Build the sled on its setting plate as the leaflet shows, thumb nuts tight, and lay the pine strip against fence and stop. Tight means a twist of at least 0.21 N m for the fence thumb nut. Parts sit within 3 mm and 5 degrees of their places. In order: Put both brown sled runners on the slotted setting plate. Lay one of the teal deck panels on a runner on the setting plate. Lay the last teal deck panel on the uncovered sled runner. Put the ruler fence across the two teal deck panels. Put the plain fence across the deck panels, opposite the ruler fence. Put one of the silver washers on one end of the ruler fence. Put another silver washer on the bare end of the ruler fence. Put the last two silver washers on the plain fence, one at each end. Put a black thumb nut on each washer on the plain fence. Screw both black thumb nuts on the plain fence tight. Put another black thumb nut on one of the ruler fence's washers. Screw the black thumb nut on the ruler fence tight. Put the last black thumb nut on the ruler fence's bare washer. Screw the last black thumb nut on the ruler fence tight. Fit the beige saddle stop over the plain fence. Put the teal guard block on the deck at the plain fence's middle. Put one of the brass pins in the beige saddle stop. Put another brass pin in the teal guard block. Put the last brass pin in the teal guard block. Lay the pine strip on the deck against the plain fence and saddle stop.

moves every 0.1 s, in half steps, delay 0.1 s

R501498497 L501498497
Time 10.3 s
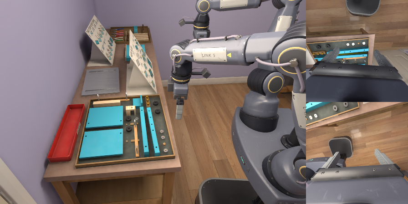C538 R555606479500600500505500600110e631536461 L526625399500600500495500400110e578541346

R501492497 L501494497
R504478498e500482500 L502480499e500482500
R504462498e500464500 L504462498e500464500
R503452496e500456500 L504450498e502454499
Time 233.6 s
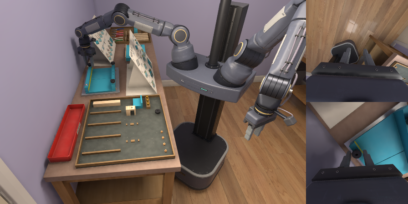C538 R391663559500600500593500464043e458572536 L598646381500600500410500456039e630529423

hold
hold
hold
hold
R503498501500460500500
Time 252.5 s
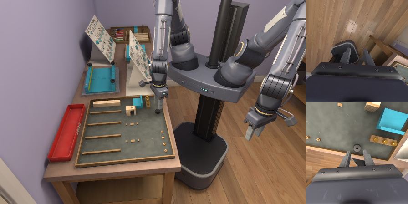C538 R508666451499600499461500592039e514536483 L598646381500600500410500457039e630529423

R498536501
R499532503
R499524503
R501512502
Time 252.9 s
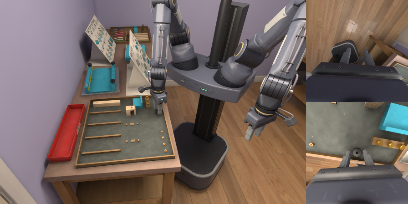C538 R507674451500600500463500593039e512541477 L598646381500600500410500457039e630529423

hold
hold
R499498503500500500481
hold
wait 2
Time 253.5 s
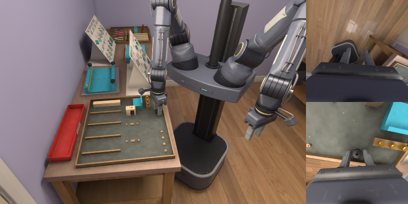C538 R508675451500600500463500593039e512543476 L598646381500600500410500457039e630529423

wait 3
R499500503500500500492
hold
hold
R499474503
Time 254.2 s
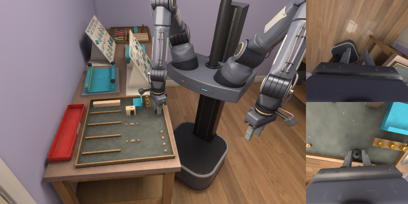C538 R507675451500600500463500593028e512543476 L598646381500600500410500457039e630529423

R499450503
R502434504
R502428504
R499424503
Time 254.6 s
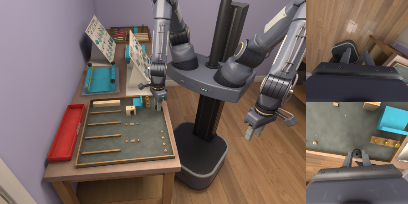C538 R507667451500600500463500593028e514536482 L598646381500600500410500457039e630529423

R496428504500498500500
R488424508500496500500
R480422510500494500500
R470426515500490500500
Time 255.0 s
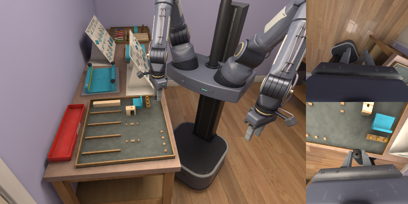C538 R506650452500600500461500592028e515527496 L598647381500600500410500457039e630529423

R455430522500484500500
R440440532500478500500
R429454537500474500500
R416466542500470500500
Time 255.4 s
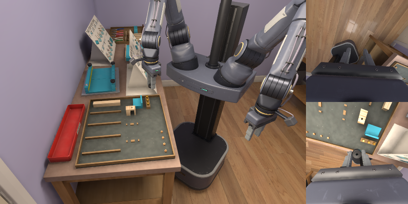C538 R497636456500600500451500587028e512522510 L598646381500600500410500457039e630529423

R408478543500468500500
R404490545501466502500
R400498550501464502500
R401500549500464500500
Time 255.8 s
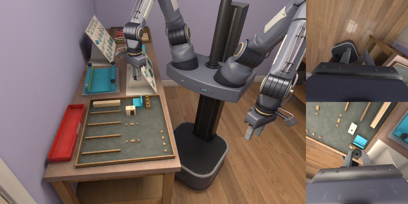C538 R477630465501600500432500573028e506523519 L598646381500600500410500457039e630529423

R400500550500462500500
R401500549499464503500
R401500549499464503500
R402500546501464502500
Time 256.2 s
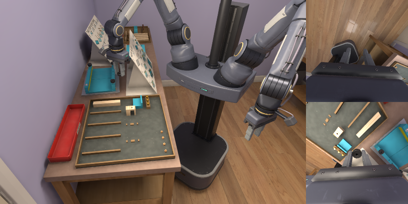C538 R455631475501600500414501552028e498526522 L598646381500600500410500457039e630529423

R401500547501464502500
R401498547500464500500
R401498549500462500500
R401500549498462501500
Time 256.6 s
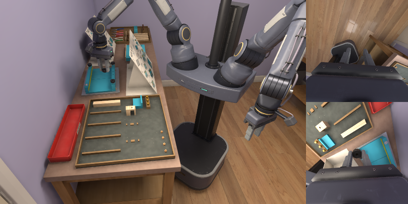C538 R434631485501600500404501527028e489532523 L598646381500600500410500457039e630529423

R401504549499464503500
R405516547501466502500
R412534543501468502500
R428560535500474500500
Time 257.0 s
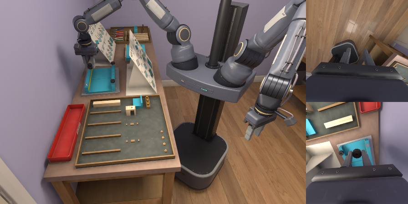C538 R412632495501600500400501500028e477542524 L598646381500600500410500457039e630529423

R448580526498480501500
R473578513499488503500
R490564507
R500532500
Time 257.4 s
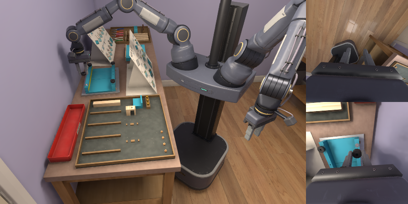C538 R400648501501600500401501485028e467556524 L598646381500600500410500457039e630529423

hold
hold
hold
hold
hold
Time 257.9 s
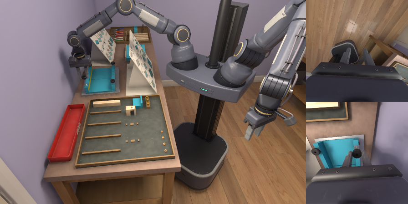C538 R399652500500600500401500484028e466558523 L598646381500600500410500457039e630529423

R504498500
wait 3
R503500501
R504504503
R504508503
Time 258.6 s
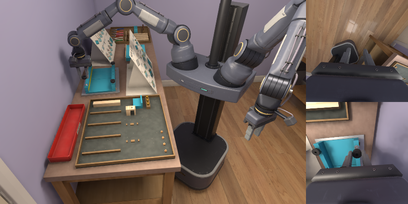C538 R400652500500600500401500484028e466557523 L598646381500600500410500457039e630529423

R503510501
R501510502
R501508502
R501508502
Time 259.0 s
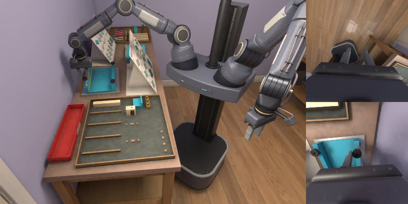C538 R400655501500600500401500484028e465558523 L598646381500600500410500457039e630529423

R503510501
R503510501
R503508501
R503508501
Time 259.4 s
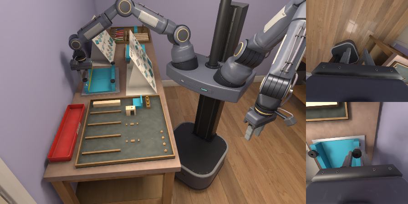C538 R400657501500600500401500484028e465560523 L598646381500600500410500457039e630529423

R501510502
R501510502
R501508502
R503508501
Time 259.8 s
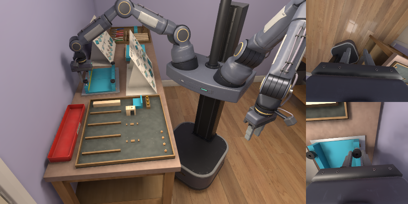C538 R400659501500600500401500484028e464561523 L598646381500600500410500457039e630529423

R503508501
R502508499
R503496501
hold
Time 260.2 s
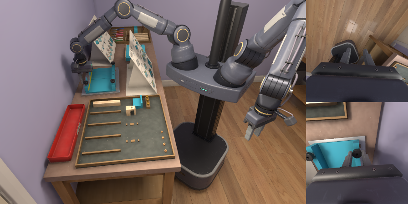C538 R400661501500600500401500485028e463562523 L598646381500600500410500457039e630529423

hold
hold
hold
hold
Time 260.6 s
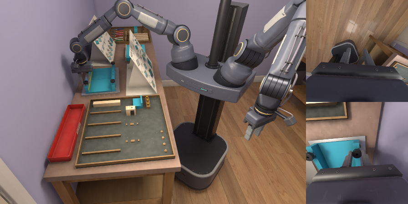C538 R400661501500600500401500485028e464562523 L598646381500600500410500457039e630529423

R501498502500544500500
R501500502500586500500
R502500499500604500500
R503498501500602500500
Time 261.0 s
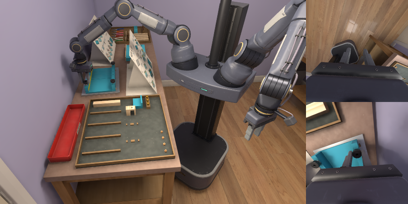C538 R400661501500600500401500517028e464561521 L598646381500600500410500457039e630529423

R503498501500604500500
R503498501500602500500
R501498502500602500500
R501498502500602500500
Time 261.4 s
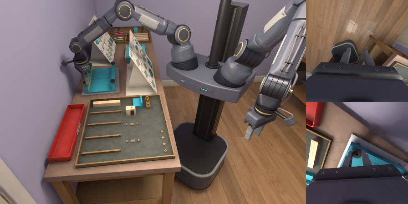C538 R400661501500600500442500581028e465561516 L598646381500600500410500457039e630529423

R503498501500604500500
R503498501500602500500
R503498501500604500500
R501498502500606500500
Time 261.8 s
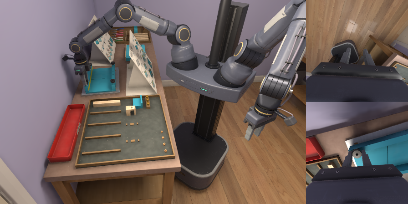C538 R400661501500600500515500599028e466561511 L598646381500600500410500457039e630529423

R501498502500602500500
R503500501500602500500
R503500501501602502500
R501498502501602502500
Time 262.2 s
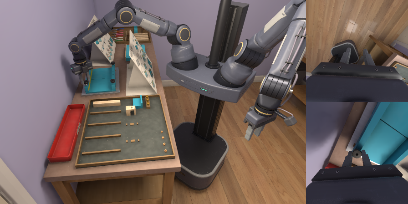C538 R400661501500600500581500559028e467562506 L598646381500600500410500457039e630529423

R501498502500606500500
R501498502500602500500
R503496501500602500500
R503496501500598500515e506514472
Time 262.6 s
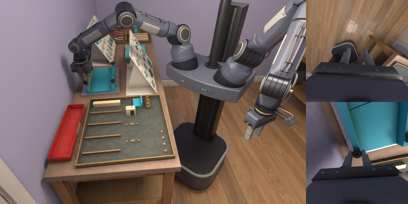C538 R400661500500600500599500486028e468564502 L598646381500600500410500457039e630529423

R503496501500562500509
hold
hold
R503498501500500500500
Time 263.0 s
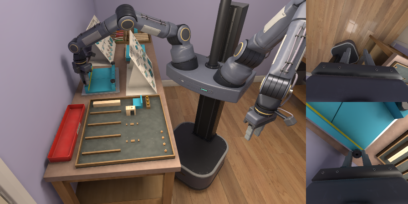C538 R400661500500600500582500442029e469566498 L598646381500600500410500457039e630529424

hold
R501500502
hold
hold
hold
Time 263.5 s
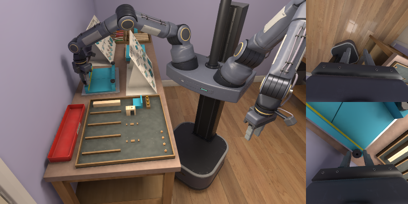C538 R400661501500600500582500442037e469566498 L598646381500600500410500457039e630529423

R503498501500458500500
R503498501500416500500
R501498502500398500500
R501498502500398500500
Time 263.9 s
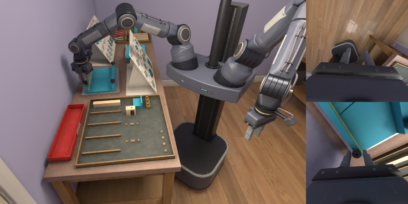C538 R400661501500600500598500479037e469565500 L598646381500600500410500457039e630529423

R501498502500400500500
R501498502500400500500
R501498502500400500500
R503498501500400500500
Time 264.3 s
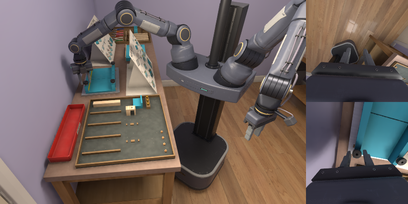C538 R400661501500600501586500552037e468563505 L598646381500600500410500457039e630529423

R503498501500398500500
R501498502500400500500
R502498499499400498500
R503498501499400498500
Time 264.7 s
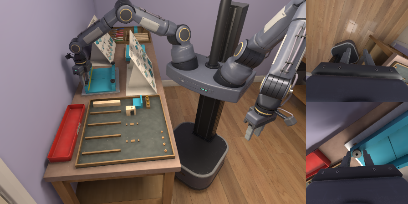C538 R400661501500600501525499597037e467562510 L598646381500600500410500457039e630529423

R501498502500400500500
R501498502500400500500
R503498501500400500500
R503498501500398500500
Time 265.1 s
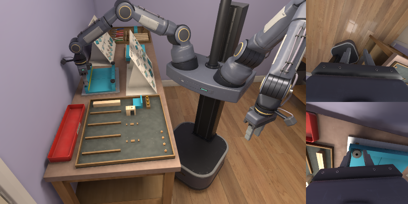C538 R400661501500600501452500588037e465561515 L598646381500600500410500457039e630529423

R501498502500400500500
R501498502500400500500
R503498501500398500500
R503498501500400500500
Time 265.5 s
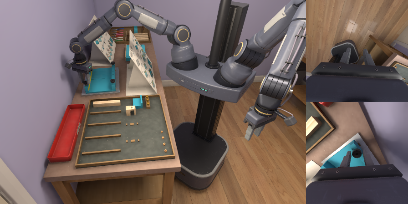C538 R400661501500600501405500530037e464561520 L598646381500600500410500457039e630530423

R503498501500398500500
R503498501500406500500
R502498499500442500500
hold
